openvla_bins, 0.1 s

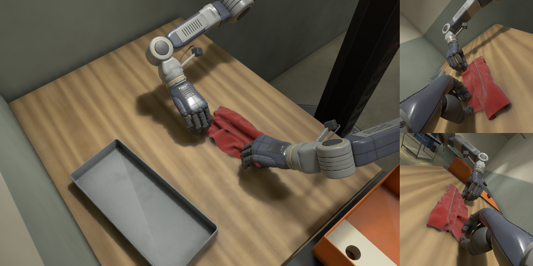R 4 -25 926, 19 73 66, 56 47 -68, 11, tips 16 37 122, 21 63 125, 4 63 125, -13 64 122, -27 66 109. L 156 72 845, -16 45 88, 82 55 -13, 16, tips 15 -32 124, 21 -63 126, 4 -64 125, -12 -64 122, -28 -66 110. Base. Camera 1574, -5 -58 -81

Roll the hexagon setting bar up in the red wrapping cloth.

128 128 128 128 128 128 74 127 126 128 128 128 128 128 128 128 128 128 128 128 128 128 128 128 128 128 128 128 80 128 129 128 128 128 128 128 128 128 128 128 128 128 128 128 128 128 128
